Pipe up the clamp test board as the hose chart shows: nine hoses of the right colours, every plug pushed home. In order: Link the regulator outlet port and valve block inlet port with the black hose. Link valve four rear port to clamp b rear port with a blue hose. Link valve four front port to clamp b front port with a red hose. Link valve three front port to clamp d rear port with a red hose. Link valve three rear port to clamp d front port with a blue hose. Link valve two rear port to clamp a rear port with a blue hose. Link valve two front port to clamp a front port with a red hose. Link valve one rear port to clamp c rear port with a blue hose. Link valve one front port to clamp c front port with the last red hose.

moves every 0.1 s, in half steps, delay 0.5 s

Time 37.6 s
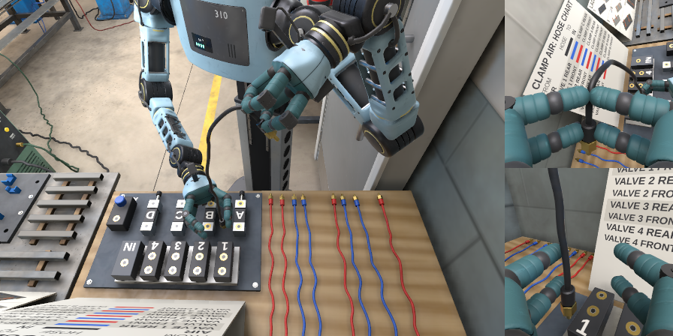C550 R469645331543504410410500457046t519469631i519531631m481531631r481469631e411637449 L493568328427551456481547586000t518508608i519493608m481489608r481512608e565608365

hold
hold
hold
hold
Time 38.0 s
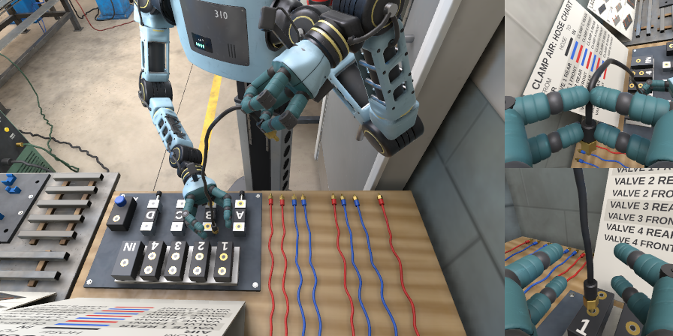C550 R469645331543504410410500457046t519469631i519531631m481531631r481469631e411637449 L493568328427551456481547586000t518508608i519493608m481489608r481512608e565608365

hold
hold
hold
hold
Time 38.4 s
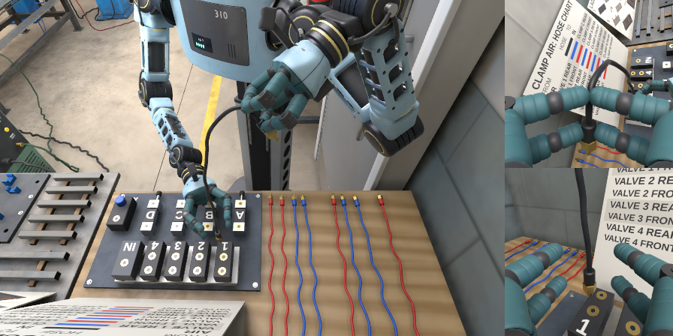C550 R469645331543504410410500457046t519469631i519531631m481531631r481469631e411637449 L493568328427551456481547586000t518508608i519493608m481489608r481512608e565608365

hold
hold
hold
hold
